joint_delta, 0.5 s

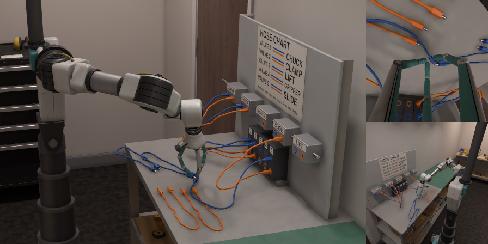R joints 94 54 -123 120 72 -48 -16, 520 -173 49, 15 24 -96, 3 97 24, 14, tips 0 -7 200, 23 14 200, -5 4 199. Torso joints 453. Base. Camera -143 -2156 1025, 28 90 -34, 96 -29 1

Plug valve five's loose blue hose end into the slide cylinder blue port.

R452483497472450524538499t500501500i500500500m500500500 B500500500
